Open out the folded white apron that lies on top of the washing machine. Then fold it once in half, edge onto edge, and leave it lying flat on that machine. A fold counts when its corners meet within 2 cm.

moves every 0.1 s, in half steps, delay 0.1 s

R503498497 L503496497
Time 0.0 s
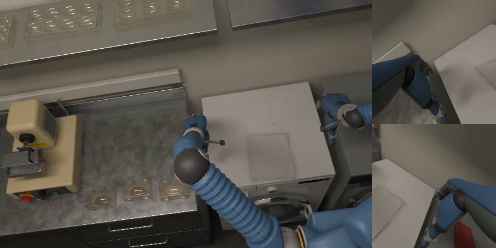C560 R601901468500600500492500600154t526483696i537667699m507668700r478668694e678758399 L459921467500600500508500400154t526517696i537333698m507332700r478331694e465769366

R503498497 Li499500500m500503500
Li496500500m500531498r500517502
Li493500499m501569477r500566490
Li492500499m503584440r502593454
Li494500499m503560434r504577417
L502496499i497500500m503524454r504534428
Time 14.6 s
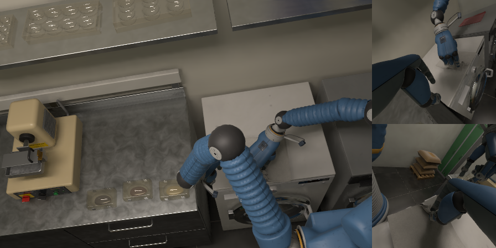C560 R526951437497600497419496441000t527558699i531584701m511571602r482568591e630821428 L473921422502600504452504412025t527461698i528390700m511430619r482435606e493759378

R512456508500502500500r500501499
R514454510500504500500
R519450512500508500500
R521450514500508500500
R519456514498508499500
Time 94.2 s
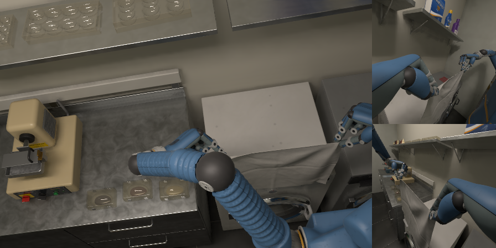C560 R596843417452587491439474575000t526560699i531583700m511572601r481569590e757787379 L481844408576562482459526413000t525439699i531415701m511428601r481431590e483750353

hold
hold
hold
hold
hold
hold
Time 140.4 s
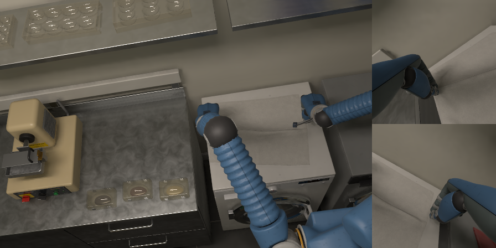C560 R587936494500600505503495600000t526564698i530586701m511570617r482565604e658791425 L473937493500600505502505400000t526438699i531417700m511428601r481431590e488781398

Rm500500496r500501496
R503500497t501503499i500497499 L505498497
R499506496t501494500i499506501m500500501r500500501 L505504497498500499500
R495516495498500499500t501484500i497521501m500500505r500499505 L505512497
R492528491496500501500t501477500i497525500m500500507r500499506 L503522497494500500500
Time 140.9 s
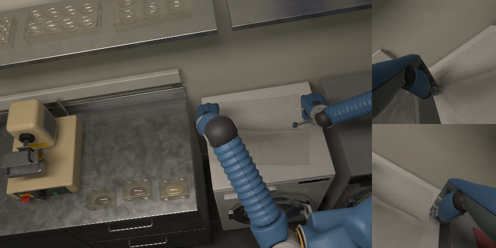C560 R587937494500600505503495600000t526563698i531587701m511570613r482566600e657791425 L473937493500600505502505400000t526438699i531417700m511428601r481431590e488781398

R490534491494500500500t499474500i497523499m500500504r500499505 L503528497494500500500
R490534491494500500500t499483500m500500502 L503526497
R492526491494500500500t500492500i499506499m500500501 L504520495496500499500
R495512495 L504508495
hold
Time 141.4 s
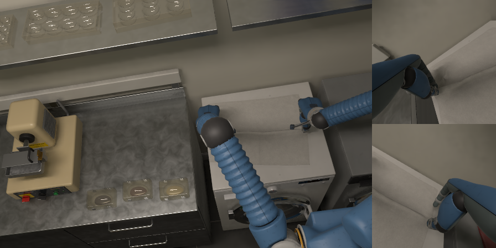C560 R584944493500600500503500600033t526534698i527615700m511570619r482564607e655797427 L473943493500600501502501400000t526438699i531417700m511428601r481431590e485785400

R502498494
hold
hold
Rt500501500
hold
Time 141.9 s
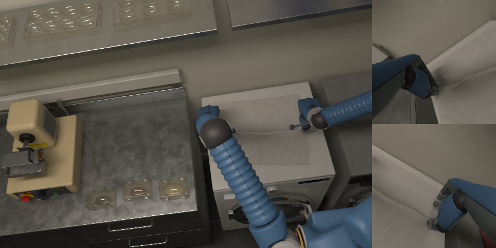C560 R584945492500600500503500600033t526534698i527616700m511570620r482564607e655797428 L473943493500600500502500400000t526438699i531417700m511428601r481431590e484786400

Lt501493497i500506498m500500501r500501501
Lt501509499i498488501m500502508r500503507
Lt502521500i496472501m500502514r500501510
Lt501530501i496467501m499498512r500503513
Lt500525500m499499507r500502510
Li499487498m500500504
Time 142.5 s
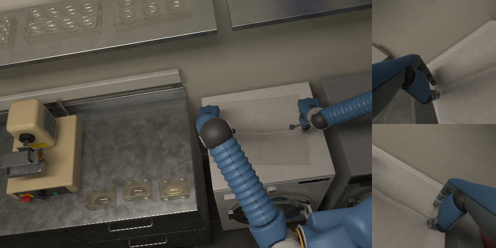C560 R584945492500600500503500600033t526534698i527616700m511570620r482564607e655797428 L473943493500600500502500400027t527461699i527389701m511428615r482435603e484786400

Lm500501502
Lm500501502
Lm500501502
hold
L504496499m500500501
L504494501
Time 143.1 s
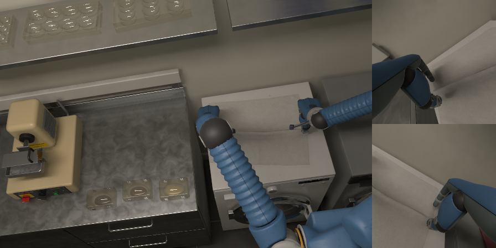C560 R584945492500600500503500600033t526534698i527616700m511570620r482564607e655797428 L473943493500600500502500400040t527471698i527380699m511430619r482435606e484786400

L503492503
L503490505
L502488507
L503490505
L503492503
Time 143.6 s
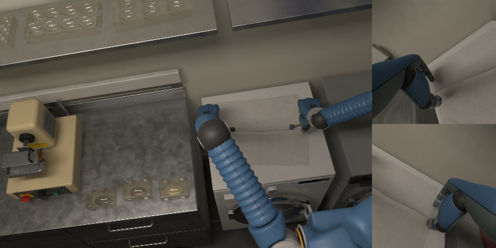C560 R584945492500600500503500600033t526534698i527616700m511570620r482564607e655797428 L473942494500600500502500400040t527471698i527380699m511430619r482435606e482786399

hold
hold
hold
R502506499 L502508501499502502500
R501516498500502500500 L501520504499504502500
R498528499500504500500 L500536508500506500500
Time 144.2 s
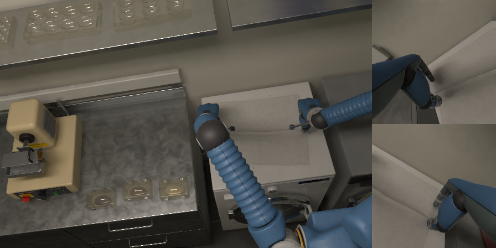C560 R584945492500600500503500600033t526534698i527616700m511570620r482564607e655797428 L473942495500600500501500400040t527471698i527380699m511430619r482435606e481786399

R498534499 L497544510500506500500e462564516
R498532501502504501500 L498544508e474562519
R501528498 L500536506502504501500e488552521
R502524499502502501500 L504530501e496544522
R503520497 L505524497
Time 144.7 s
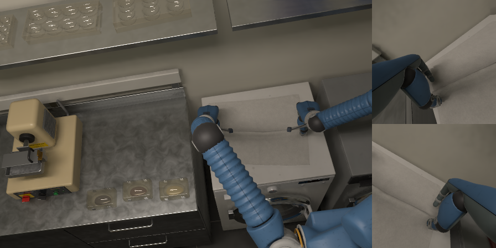C560 R583952493500600500505500600033t526534698i527616700m511570620r482564607e652803429 L471952498500600499498499400040t527471698i527380699m511430619r482435606e477795401

R503518497 L504520495
R501512496 L503516497
R501508496 L503510497
hold
Li500500501
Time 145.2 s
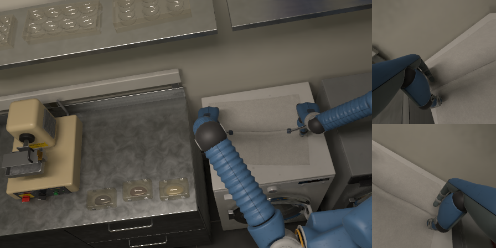C560 R583955493500600500506500600033t526535698i527616700m511570620r482564607e651805430 L472955498500600500497500400040t527471698i527380699m511430619r482435606e478798404

Ri500499500
Rt501500500
R503508497t501504500i500496500 Lt500491500i500503501
Rt501512500i501489500 Lt500483500i501511500
Li501513500
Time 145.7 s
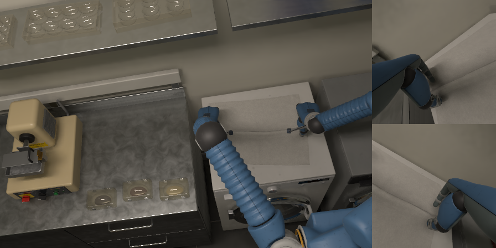C560 R583955493500600500506500600029t526537698i527614700m511570620r482564607e651806430 L472954498500600501497501400033t527465698i527383700m511430619r482435606e479798404

Rt500512500i501487500 Lt500497499i500506499
Rt500503499i500497499r500500499 Lt500494499i500506499m500500499r500500499
Rt501506499i501494499m500500496r500501496 Lt501491498i501508498m500501495r500500495
Rt501508498i501492498m500499495r500500495 Lt501490499i501509499
Rm500499495r500500495 Lm500501495r500500495
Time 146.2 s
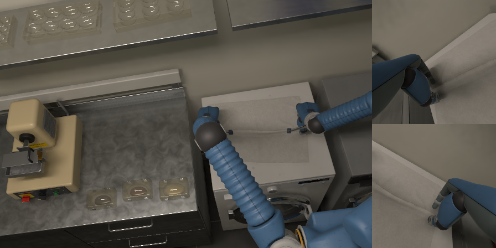C560 R583955493500600500506500600013t526547697i529602699m511570616r482565603e651806430 L472955498500600500497500400016t527455697i528396699m511431615r482435602e478798404

Rm500500495r500500495 Lm500500495r500500495
Rm500500495r500500495 Lt500496499i500503499m500500495
Rm500500495r500501496 Lt500495499m500500495r500499496
Ri500499500m500500495r500501496 Li500503500m500500495r500499496
Rt500502500i500498500m500500495r500501496 Lm500500495r500499496
